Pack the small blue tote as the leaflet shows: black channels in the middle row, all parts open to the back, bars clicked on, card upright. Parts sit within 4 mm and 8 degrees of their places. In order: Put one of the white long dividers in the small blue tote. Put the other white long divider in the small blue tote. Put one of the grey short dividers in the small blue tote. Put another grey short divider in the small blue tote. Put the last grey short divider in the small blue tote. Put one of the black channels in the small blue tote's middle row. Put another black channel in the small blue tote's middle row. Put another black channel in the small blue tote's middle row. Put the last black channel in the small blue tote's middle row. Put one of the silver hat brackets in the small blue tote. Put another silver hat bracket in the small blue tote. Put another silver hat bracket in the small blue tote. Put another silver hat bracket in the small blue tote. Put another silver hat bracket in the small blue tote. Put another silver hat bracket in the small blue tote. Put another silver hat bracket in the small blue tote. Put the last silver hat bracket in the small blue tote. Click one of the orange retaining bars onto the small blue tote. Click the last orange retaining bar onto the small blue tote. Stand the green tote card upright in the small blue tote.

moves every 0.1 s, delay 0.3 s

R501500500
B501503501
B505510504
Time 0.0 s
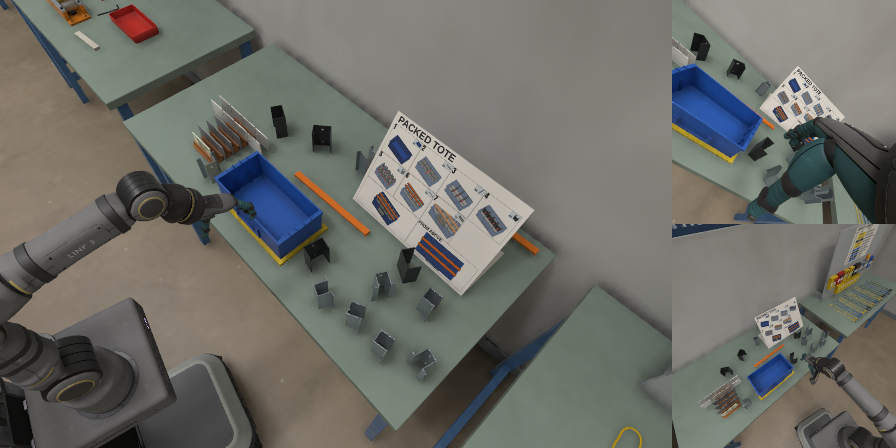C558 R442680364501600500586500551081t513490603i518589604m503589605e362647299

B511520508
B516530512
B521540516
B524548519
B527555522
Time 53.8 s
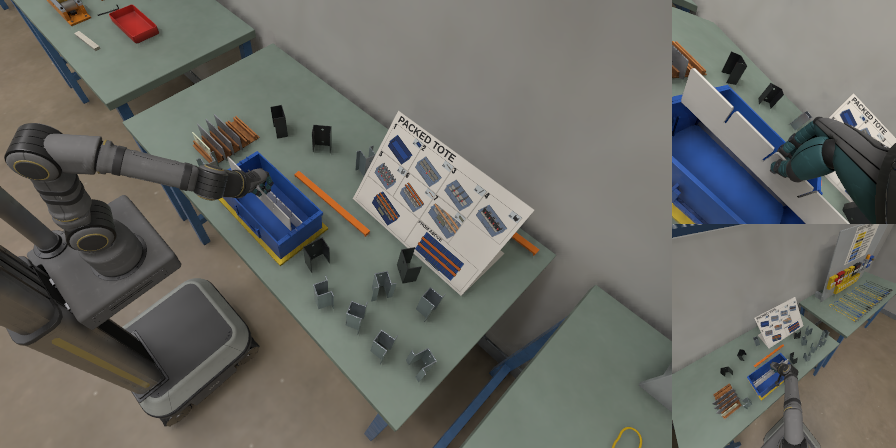C558 R449718413503599511572490569000t512534604i516545605m503545605e358647384

R501503501
R501503501
R501504501
R500504500
R500503500
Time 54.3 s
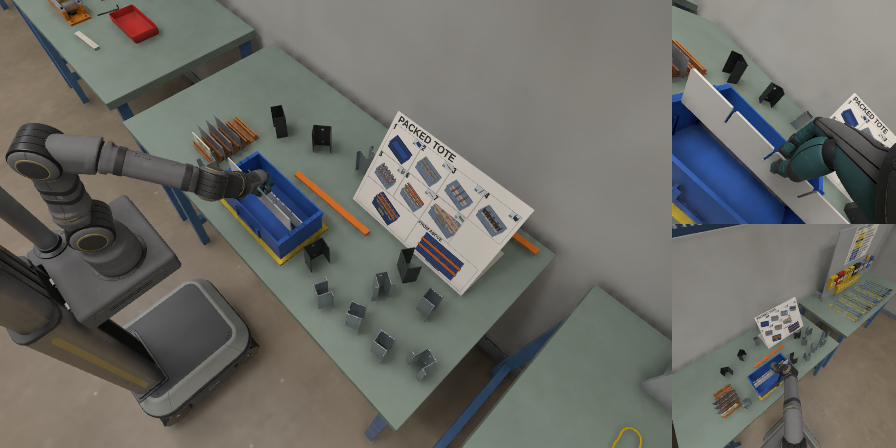C558 R449720413503599511572490569000t512534604i516545605m503545605e359647384

R501502500
R501501500t503516494m501494497
R501501500
hold
hold
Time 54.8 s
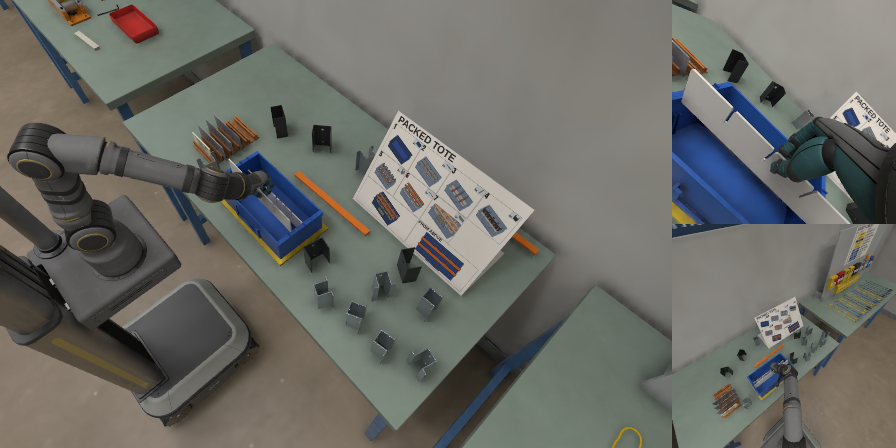C558 R449721413502599511572490569000t512534604i516545605m503545605e359647384

hold
R500500500
R500501500500499500500
R500503499
R501504499
R501505499
R500506500
R500506500
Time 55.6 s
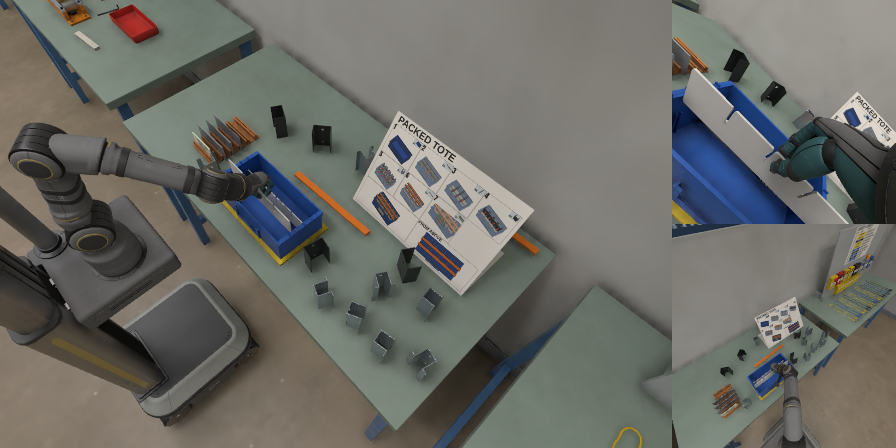C558 R449722413503599511571490569000t512534605i516545605m504545605e360647384

R500506501499499500500
R501505500
R501505500
R501504500
R500504500
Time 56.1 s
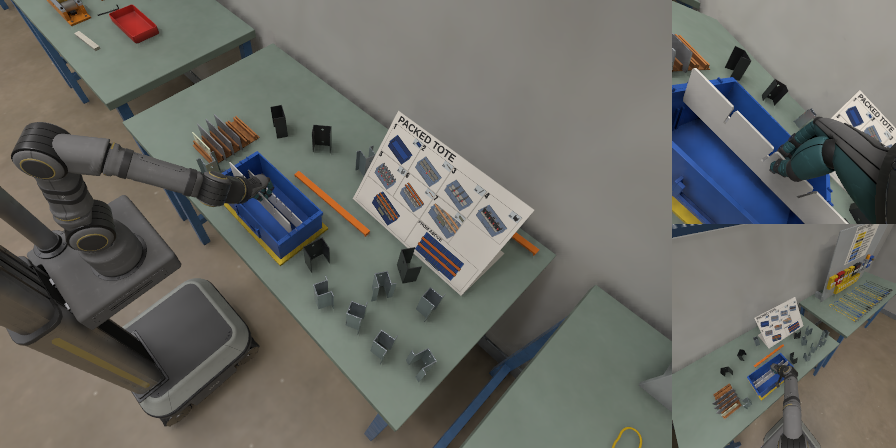C558 R449724412503599511571490569000t513534605i516545605m504545605e361648385

R500503500
hold
hold
hold
hold
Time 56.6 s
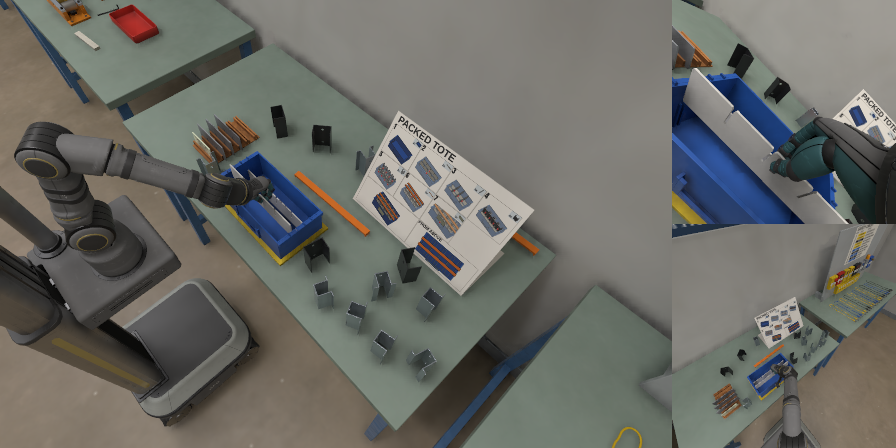C558 R449726412502599511571491570000t513534605i516545605m504545605e362648385

R500501500
hold
R501503500
R501503500
R501503500500499501500
R500503500
R501503500
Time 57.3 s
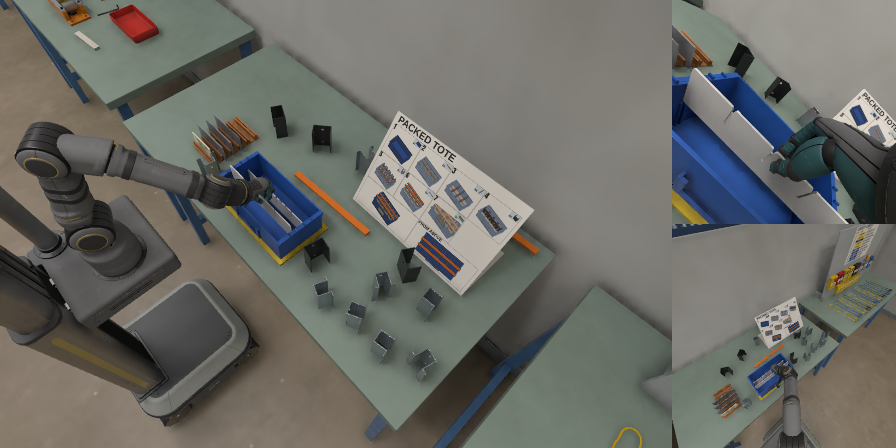C558 R449727412502599511571491570000t513534605i516545605m504545605e362648385

R501504500
R501503501
R501503501
R500503501
R500503501
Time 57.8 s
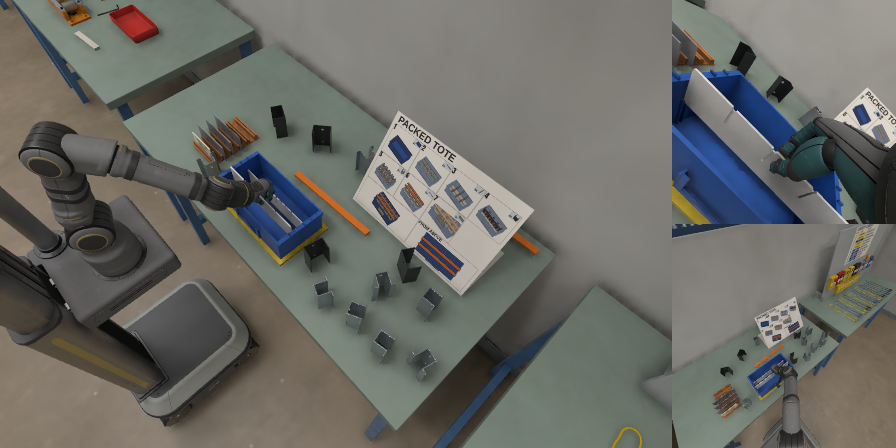C558 R449729412501599511570491571000t513534605i516545605m504545605e363648386

hold
R501501500
hold
hold
hold
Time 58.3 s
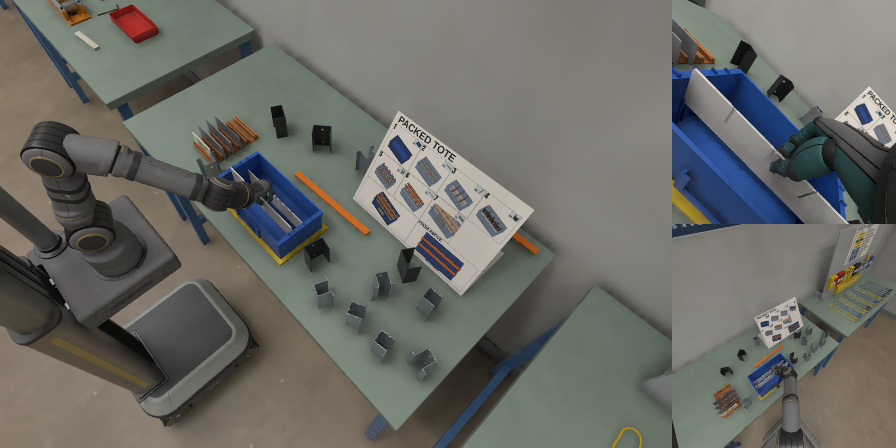C558 R449730413501599511570491571000t513534605i516545605m504545605e364648386

hold
R500501501
R500502501
R500504501
R500505500
R500506500
R500506500
R501506500
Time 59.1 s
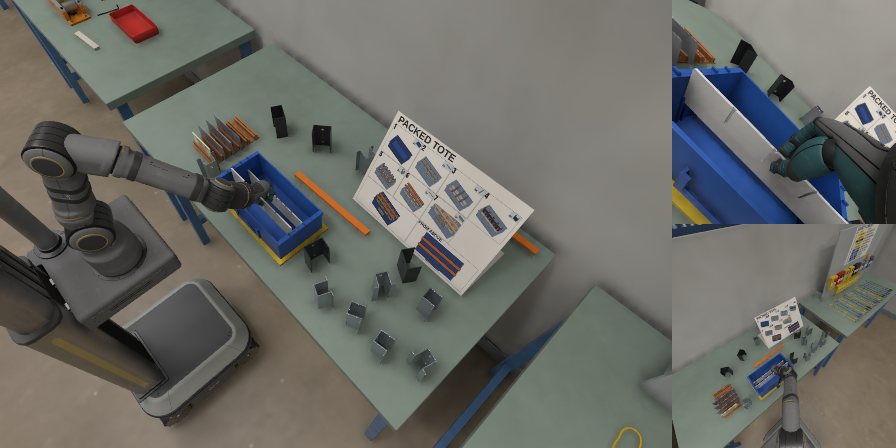C558 R449730413502599511570491571000t513534605i516545605m504545605e364648386

R501506500
R501506500
R501506500
R501506500
R501506500
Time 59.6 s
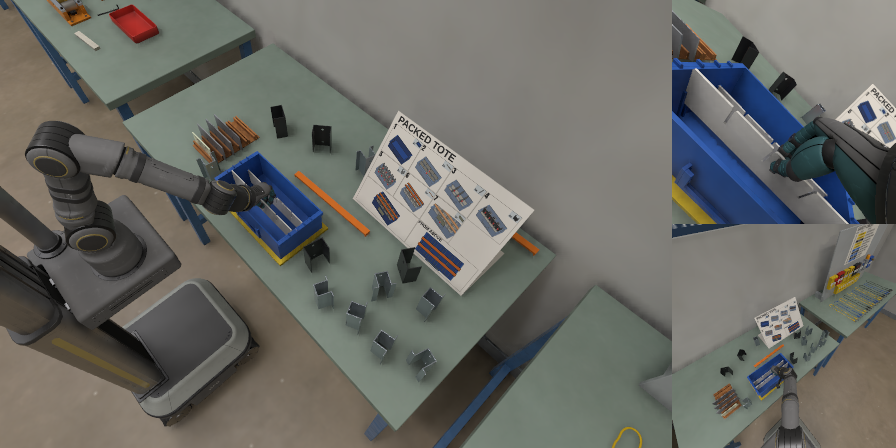C558 R449733413502599511570491571000t513534605i516545605m504545605e366649387

R501506500
R500506500
R500506500
R501507500
R501507500
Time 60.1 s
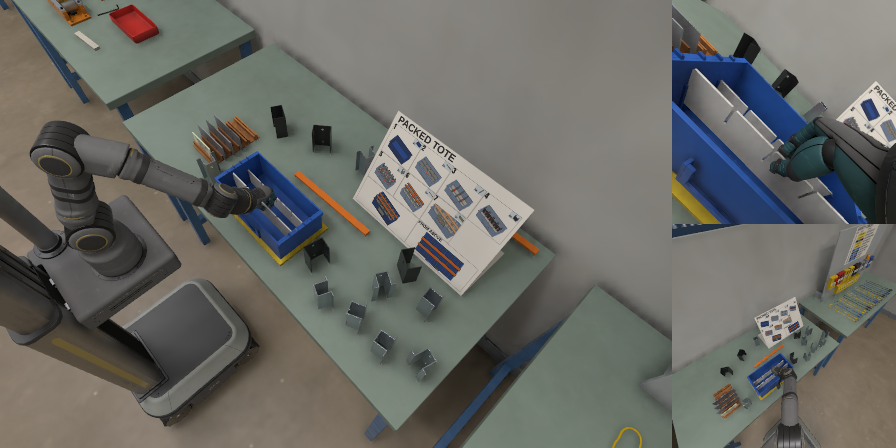C558 R449736413501599511570491571000t513534605i516545605m504545605e367649387

R501507500
R501506500
R500506500501500499500
R500506500
R500506500
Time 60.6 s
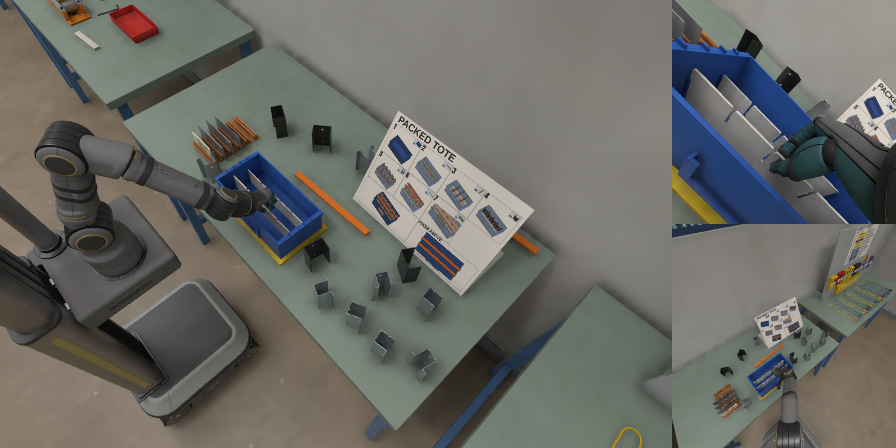C558 R449739413501599511570491571000t513534605i516545605m504545605e369650388

R500507500
R500507500
R500506500
R500500500
hold
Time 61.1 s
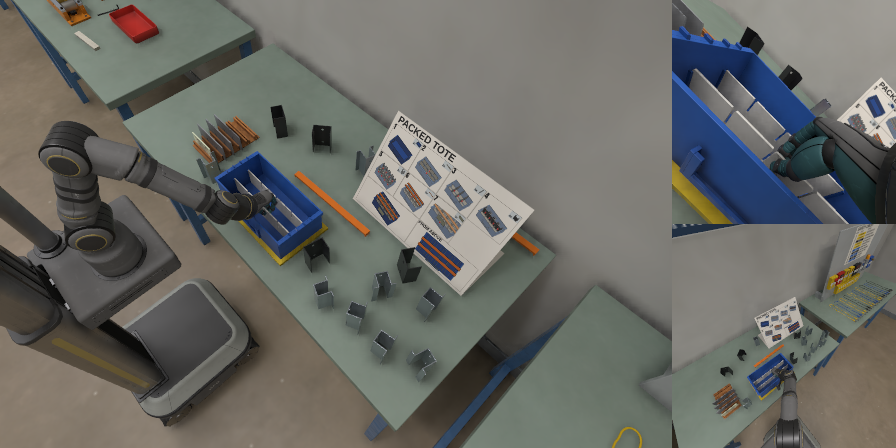C558 R449742413502599512570490571000t513534605i516545605m504545605e371650388

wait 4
Rt502515494i500490496m500496498
Rt501507498i500496498m500498499
Rt500499500i500501500m500501500
hold
Rt500498500i500501500m500501500
Rt500498500i500502500m500502500
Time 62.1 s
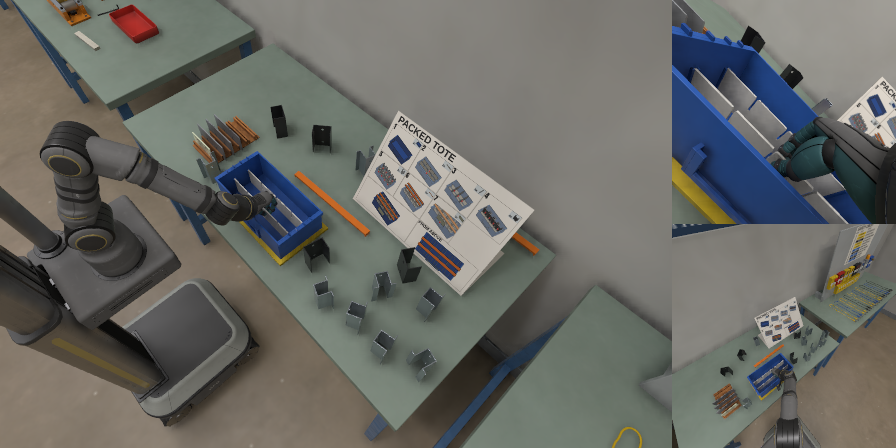C558 R449742412502599512570490571000t513534605i516546605m504545605e371650388

Rt500496500i500504500m500504500
Rt500494500i500505500m500505500
Rt500496500i501504500
Ri501502500
hold
hold
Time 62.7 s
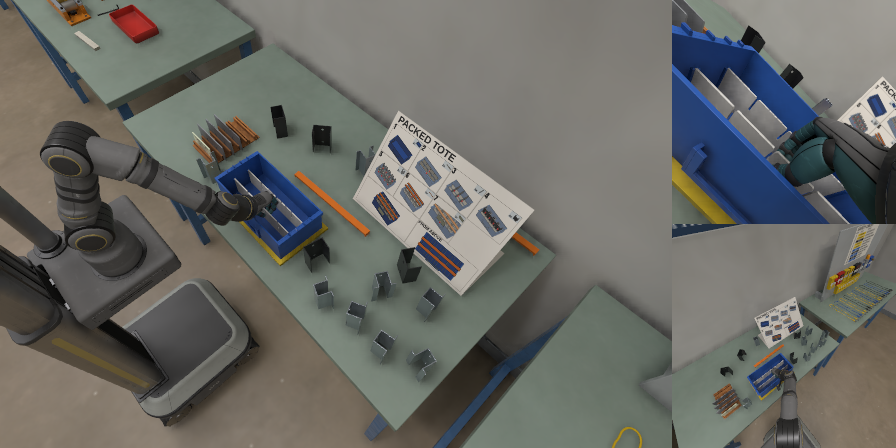C558 R449743412502599512570490571010t513528605i516551605m504550605e371650388

R501498501
R501496501
R501492500
R501490499
R501488499
R501488500
R500487501
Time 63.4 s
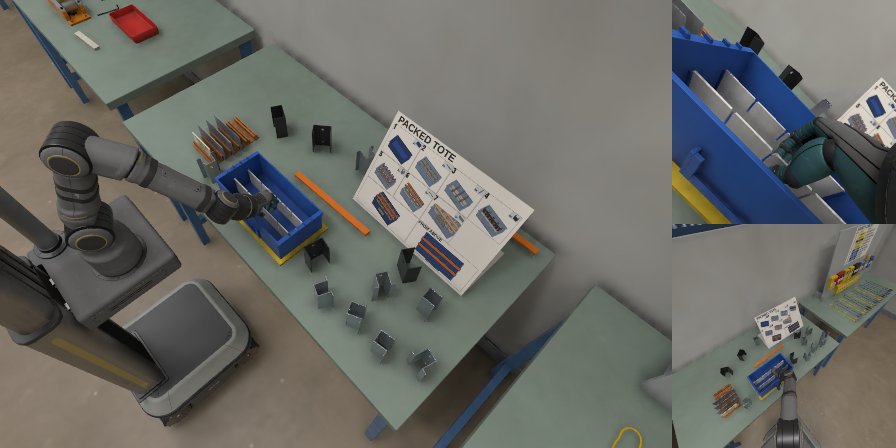C558 R449742413502599512570490571012t513527605i517552605m504552605e370650388

R500487501
R500490501
hold
hold
hold
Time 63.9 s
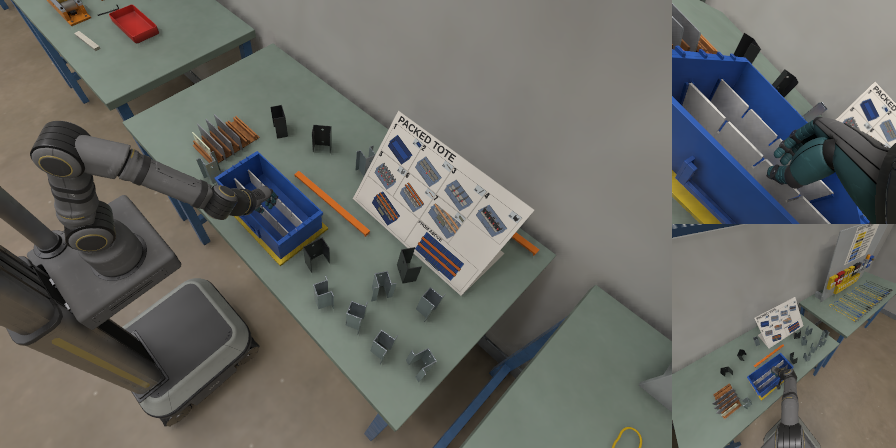C558 R449736413502599511570490571012t513527605i517552605m504552605e367649387

hold
hold
hold
R500501500
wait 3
R501498500
R502494500
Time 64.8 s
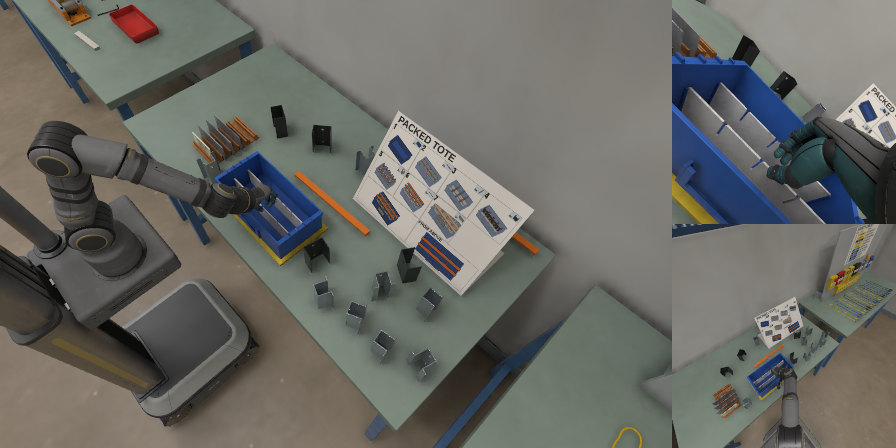C558 R449735413502599512570490571012t513527605i517552605m504552605e366649387

R502488500
R501483499
R500476498
R499470498
R497468502
R495471508499500500500
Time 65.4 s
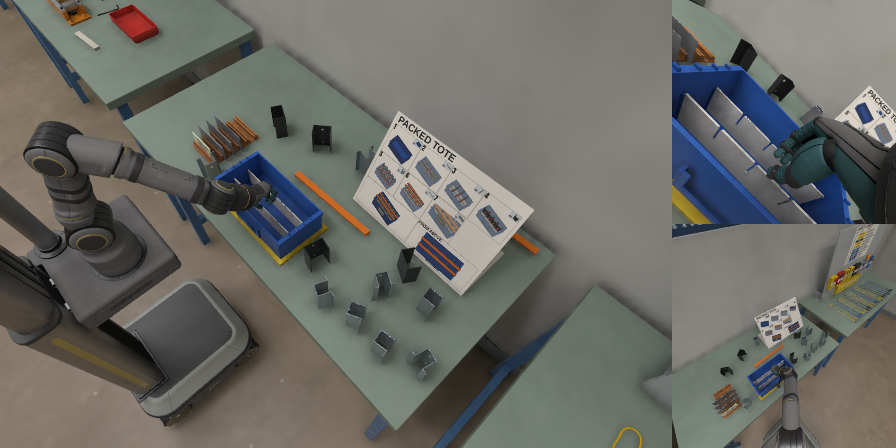C558 R449731412502599512570490571012t513527605i517552605m504552605e365648386

R492478518
R490486527499500501500
R487494534499501501500
R485499537
R483500538498501500500
